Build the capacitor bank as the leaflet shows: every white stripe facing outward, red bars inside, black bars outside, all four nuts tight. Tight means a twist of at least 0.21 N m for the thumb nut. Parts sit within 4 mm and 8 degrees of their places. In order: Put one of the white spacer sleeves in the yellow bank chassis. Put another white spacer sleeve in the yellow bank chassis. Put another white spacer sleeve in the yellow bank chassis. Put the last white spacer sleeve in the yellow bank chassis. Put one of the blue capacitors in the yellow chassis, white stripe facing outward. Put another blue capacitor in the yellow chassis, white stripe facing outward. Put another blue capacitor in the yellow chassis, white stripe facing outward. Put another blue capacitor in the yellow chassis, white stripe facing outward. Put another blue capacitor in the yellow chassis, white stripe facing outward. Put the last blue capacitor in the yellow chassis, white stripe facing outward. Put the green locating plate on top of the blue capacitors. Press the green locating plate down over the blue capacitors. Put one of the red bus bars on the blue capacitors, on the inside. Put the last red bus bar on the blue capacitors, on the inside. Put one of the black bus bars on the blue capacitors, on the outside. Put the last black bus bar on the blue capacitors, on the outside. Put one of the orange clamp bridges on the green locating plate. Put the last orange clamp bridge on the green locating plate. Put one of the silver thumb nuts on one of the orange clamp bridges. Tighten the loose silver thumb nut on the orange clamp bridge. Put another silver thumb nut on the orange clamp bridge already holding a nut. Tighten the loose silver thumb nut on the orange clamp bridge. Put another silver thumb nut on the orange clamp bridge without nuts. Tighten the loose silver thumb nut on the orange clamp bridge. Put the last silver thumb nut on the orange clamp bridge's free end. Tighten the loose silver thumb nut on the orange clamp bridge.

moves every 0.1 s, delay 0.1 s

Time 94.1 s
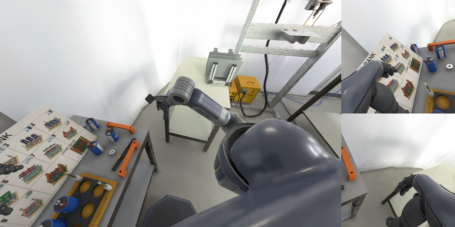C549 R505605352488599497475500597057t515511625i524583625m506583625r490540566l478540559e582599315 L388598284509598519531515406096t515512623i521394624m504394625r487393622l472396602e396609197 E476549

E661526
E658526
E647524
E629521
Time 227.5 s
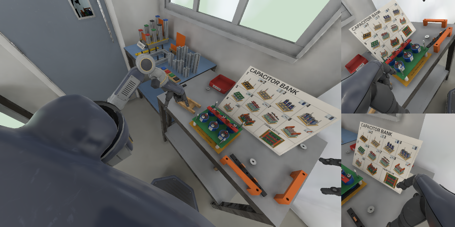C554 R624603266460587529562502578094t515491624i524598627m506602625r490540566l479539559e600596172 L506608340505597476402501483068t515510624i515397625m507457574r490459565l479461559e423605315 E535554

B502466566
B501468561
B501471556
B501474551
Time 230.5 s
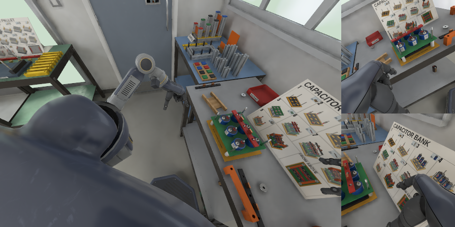C555 R623602268459587529561502579094t515491624i524598627m506602625r490540566l479539559e598596171 L504608340506597476402501481068t515510624i515397625m507457574r490459565l479461559e423605317 E534554

E404497
E384497
E379497
E393497
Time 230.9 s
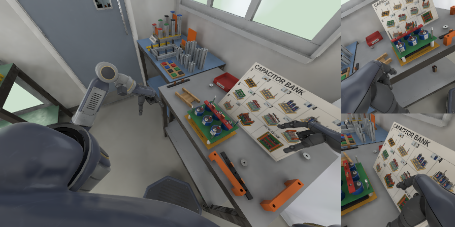C554 R600603314451587510525502597094t515491624i524598627m506602625r490540566l479539559e614596215 L462608333515597480417501444068t515510624i515397625m507457574r490459565l479461559e397605280 E511554

E422498
hold
hold
hold
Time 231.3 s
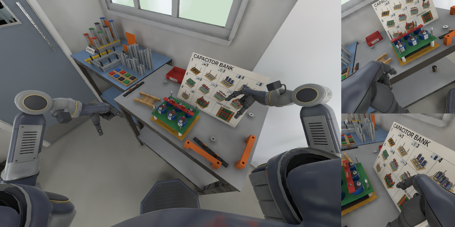C553 R569603342450587494492502600094t515491624i524598627m506602625r490540566l479539559e614596252 L432608316521597486439501420068t515510624i515397625m507457574r490459565l479461559e387605244 E492553

hold
hold
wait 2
Ri500505499m500499500
Rt500499500i498506498m499488500
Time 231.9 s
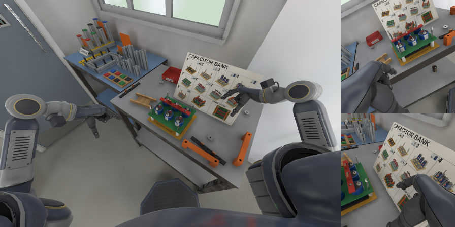C553 R567603342450587494491502600095t515491624i524600626m506602625r490540566l479539559e614597254 L431608315521597486440501420068t515510624i515397625m507457574r490459565l479461559e387605243 E491553

Rt500498499i495506498m498461488
Rt500497499i493504498m499446464
Ri494502498m501459455
Rm501480467
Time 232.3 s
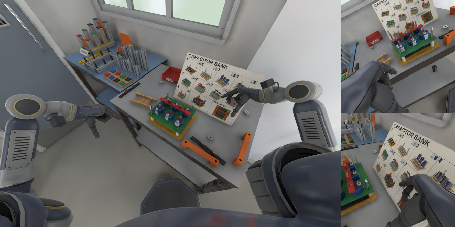C553 R567603342450587494491502600072t515489623i517603625m505548593r490540566l479539559e614597254 L431608315521597486440501420068t515510624i515397625m507457574r490459565l479461559e387605243 E491553

Rm501495486
Rm501498493
Rm500500494
R501500498t499508501i499498500m500500496
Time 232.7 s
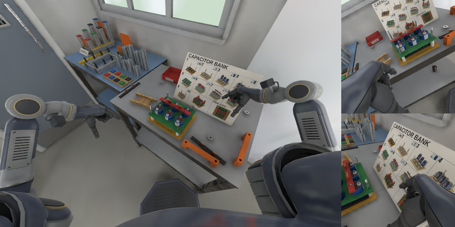C553 R567603342450587494491502600069t515488623i516601625m506544575r490540566l479539559e614597254 L431608315521597486440501420068t515510624i515397625m507457574r490459565l479461559e387605243 E491553

R510501495500502501500t499516501i499489500
R521503491500505502500t500515501
R534505487500508504500t500512500e486519482
R545507484500511505500t500512500i500492499e477530487
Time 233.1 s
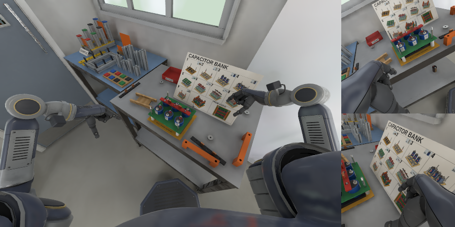C553 R576604340447585497498502600047t515504624i515590625m506544575r490540566l479539559e611601248 L431608315521597486440501420068t515510624i515397625m507457574r490459565l479461559e387605243 E491553

R550508485499512505500t500514500i500488500e474531495
R552508488499512505500t500512500i500488500e478525504
R553509496500512505500t500510500i500488500e484518512
R553510505500512505500t500508500i500489500e490511518
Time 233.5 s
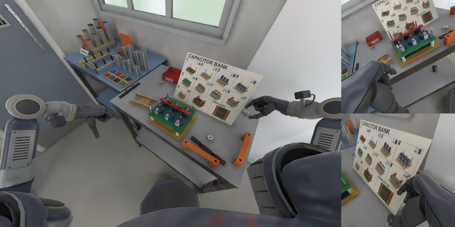C553 R598608336441580508516503599026t515519624i515577625m506544575r490540566l479539559e601612249 L431608315521597486440501420068t515510624i515397625m507457574r490459565l479461559e387605243 E491553

R549510515500512504500t500499500i500497500e500501519
R545511524501511504500t501507498i501491498m500500498r500501498l500500499e508493517
R539511532501511503500t500503500i500497500m500500499r500501500l500500501
R534510538501510502500t501507499i501493499l501500500
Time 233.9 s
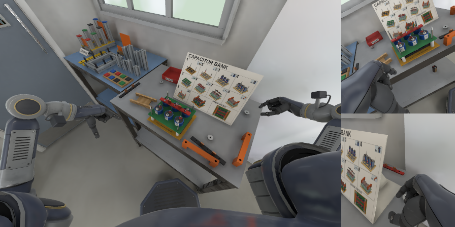C553 R618613346437576518532504595015t515525624i516567624m506544573r490541565l479539559e603611256 L430608315521597486440501420068t515510624i515397625m507457574r490459565l479461559e387605243 E491553

R531509541501509502500t500499501i500501501m500500501r500500501l500500501
R531508543501509502500t500503499i500497499
R531508543501510501500t501509498i501491498m500500498r500500497l500500498
R530508542501510501500t499499500i499501500m500500501r500499500l501500500
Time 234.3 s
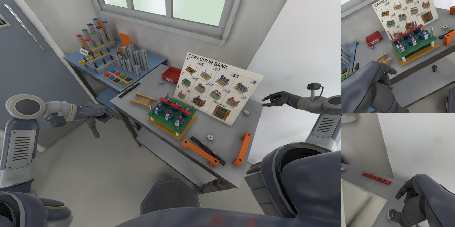C553 R631617364437573527544505590010t516529623i516564624m506543573r490541565l478539559e607603269 L430608315521597486440501420068t515510624i515397625m507457574r490459565l479461559e387605243 E491553

R525510544502510501500t499496501i499504501m500500501r500500501
R518512548502509501500r500500502l500500501
R501516547501507501500e496483534
R484519543501505500500 L499500499
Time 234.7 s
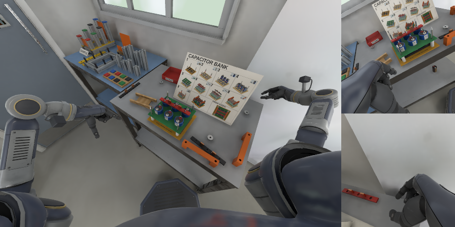C553 R638623384438570535554506584015t515525624i515568625m506543574r490540566l479539559e607595284 L430608315521597486440501420068t515510624i515397625m507457574r490459565l479461559e387605243 E491553

R471522538501504499500
R463521533
R466516525
R475511517
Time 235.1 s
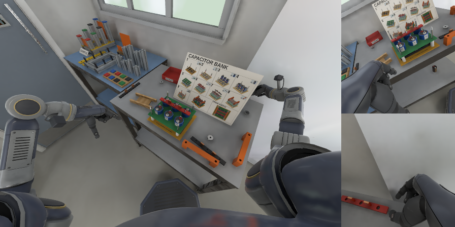C553 R624633399440570537557505582015t515525624i515568625m506543574r490540566l478539559e601598290 L431608315521597486440501420068t515510624i515397625m507457574r490459565l479461559e387605242 E491553

R486506508
R494502502
hold
hold
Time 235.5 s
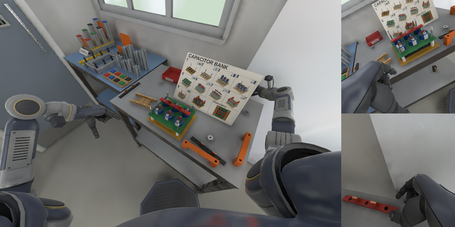C553 R621635400440571537557505582015t515525624i515568625m506543574r490540566l478539559e599599291 L431608315521597486440501420068t515510624i515397625m507457574r490459565l479461559e387605242 E491553

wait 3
R499498499
hold
hold
R499499499
hold
R498499499
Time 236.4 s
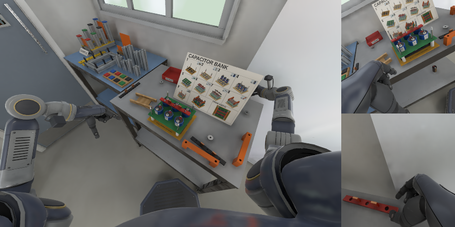C553 R621635400440571537557505582015t515525624i515568625m506543574r490540566l478539559e599599291 L431608315521597486440501420068t515510624i515397625m507457574r490459565l479461559e387605242 E491553

R493502503
R487506507
R482508510
R481509510
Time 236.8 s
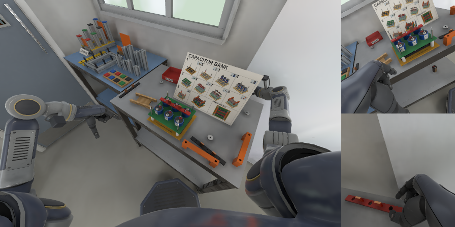C553 R616637403440570537557505582015t515525624i515568625m506543574r490540566l478539559e597600293 L430608315521597486440501420068t515510624i515397625m507457574r490459565l479461559e387605242 E491553

R480510511
R482510512500500500500
R484508511
R486505508
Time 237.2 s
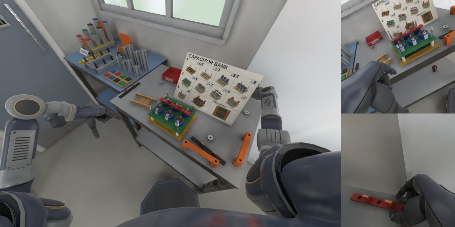C553 R609642409440571537557505582015t515525624i515568625m506543574r490540566l478539559e593601296 L431608315521597486440501420068t515510624i515397625m507457574r490459565l479461559e387605242 E491553

R491503504
hold
hold
hold
hold
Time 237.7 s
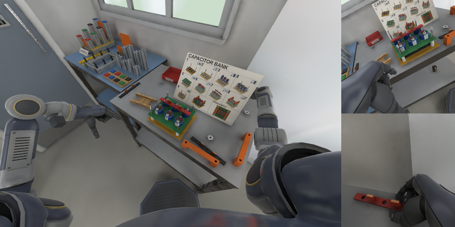C553 R606643410440571537557505582015t515525624i515568625m506543574r490540566l478539559e592601297 L431608315521597486440501420068t515510624i515397625m507457574r490459565l479461559e387605242 E491553

Rt500504500i500498500
Rt500505500i500496500
Rt500505500
Rt500505500i500496500
Rt500504500i500496500
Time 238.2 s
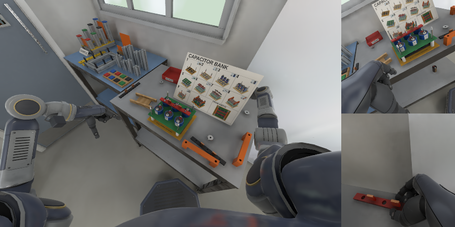C553 R606643410440571537557505582008t515530624i515564625m506543574r490540566l478539559e592601297 L431608315521597486440501420068t515510624i515397625m507457574r490459565l479461559e387605242 E491553

Rt500504500i500496500
Rt500504500i500495500
Rt500504500i500495500
Rt500504500i500495500
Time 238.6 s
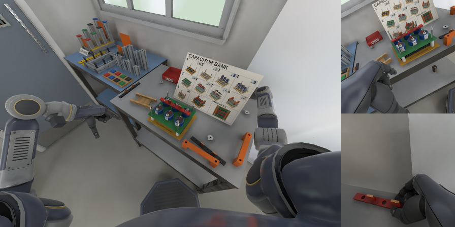C553 R606643410440571537557505582001t515535624i516558626m506543574r490540566l478539559e592601297 L431608315521597486440501420068t515510624i515397625m507457574r490459565l479461559e387605242 E491553

Rt500504500i501495500
Rt500504500i500500499
Ri500501500
Rt500506498i501492498m500500499r500500499
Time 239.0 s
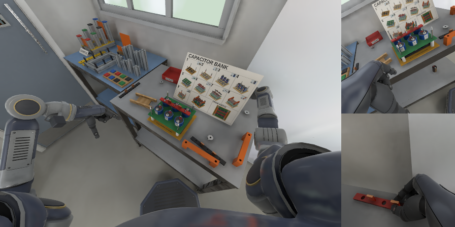C553 R606643410440571537557505582000t515538625i516557626m506543574r490540566l478539559e592601297 L431608315521597486440501420068t515510624i515397625m507457574r490459565l479461559e387605242 E491553

Rt502513495i503483495m500500497r500500497l501500497
Rt502518492i504477491
Ri504480491m500500497r500500497
Rt502520492i503480491m500500497r500500497l501500498
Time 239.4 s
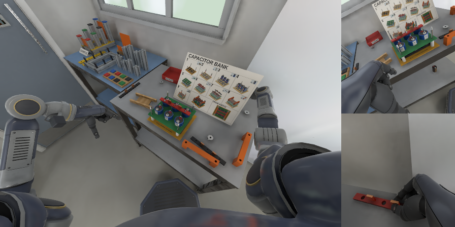C553 R606643410440571537557505582000t515539624i516554626m506543571r490540563l479539557e592601297 L431608315521597486440501420068t515510624i515397625m507457574r490459565l479461559e387605242 E491553

Rm500500497l501501498
Rm500500497r500500497l500500498
Rm500500497r500500497l500500498
hold
R500498498m500500497r500501497l500501498
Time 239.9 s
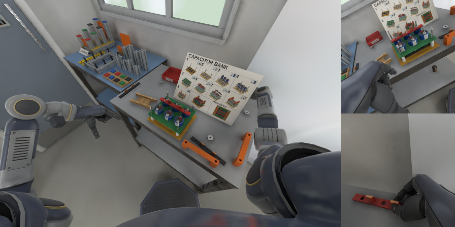C553 R606643410440571537557505582000t515539624i517554626m506544567r490540559l479540554e592602297 L431608315521597486440501420068t515510624i515397625m507457574r490459565l479461559e387605242 E491553

R505494495
R510490491
R514486488m500501498r500501499l500501499
R516486487e511495493
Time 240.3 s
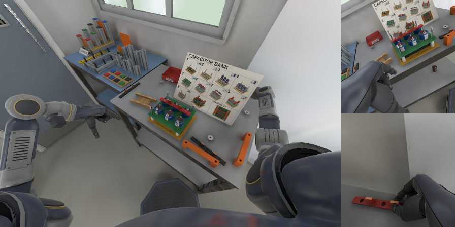C553 R609640408440571537557505582000t515539624i517554626m506544565r490541557l478541552e595602294 L431608314521597486440501420068t515510624i515397625m507457574r490459565l479461559e387605242 E491553

R516486487
R516485488t504520492r499501499l500501499
R515485487
R516485487
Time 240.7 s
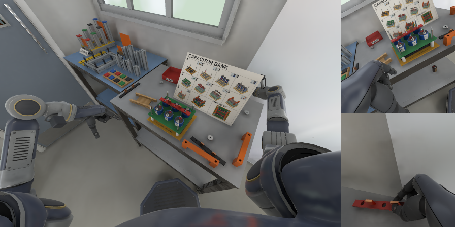C553 R617635403440571537557505582000t515539624i517554626m506545563r490542556l478542551e599600291 L430608314521597486440501420068t515510624i515397625m507457574r490459565l479461559e387605242 E491553

R516486486
R515487487
R515488487
R513489488
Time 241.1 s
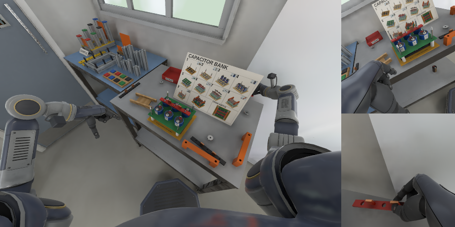C553 R624630398440571537557505582000t515539624i517554626m506545563r490542556l478542551e602599288 L430608315521597486440501420068t515510624i515397625m507457574r490459565l479461559e387605242 E491553

R508492491
R502496496
hold
hold
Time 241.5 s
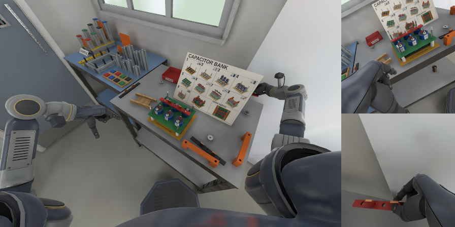C553 R627628395440571537557505582000t515539624i517554626m506545563r490542556l478542551e603598287 L430608315521597486440501420068t515510624i515397625m507457574r490459565l479461559e387605242 E491553

R499498499
R499494498t505520492r500501500e501494500 L499496499e500496501
R499486498e501487500 L499488498e500488501
R500478499e501480501 L499480498e499481501
R499474499e501477502 L499475498e498477503
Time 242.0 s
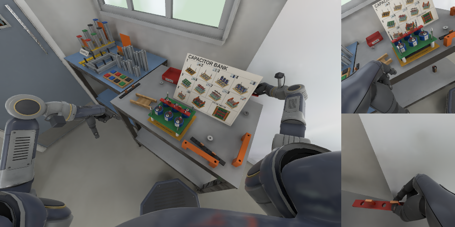C553 R627627395440571537557505582000t515539624i517554626m506545563r490543556l478542551e603597287 L430608314521597486440501420068t515510624i515397625m507457574r490459565l479461559e387604242 E491553

R499472498e501477501 L500473499e498476504
R499475498e500478501 L500476499e499477502
R499477499e500478502 L499479499e500478501
R499479499e500478502 L499480499e500480500
